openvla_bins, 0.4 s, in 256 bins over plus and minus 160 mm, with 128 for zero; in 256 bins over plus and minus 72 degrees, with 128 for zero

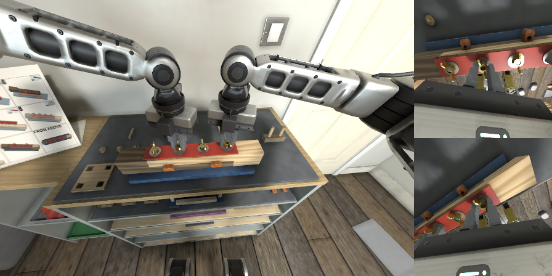R 61 11 411, 0 71 71, 96 18 -19, 18. L -83 20 402, 0 71 71, 96 18 -19, 18. Base. Head 0 45. Camera 420, 0 -71 -71

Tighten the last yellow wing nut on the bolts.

128 128 128 128 192 193 0 127 129 129 128 193 193 0 128 128 128 128 128
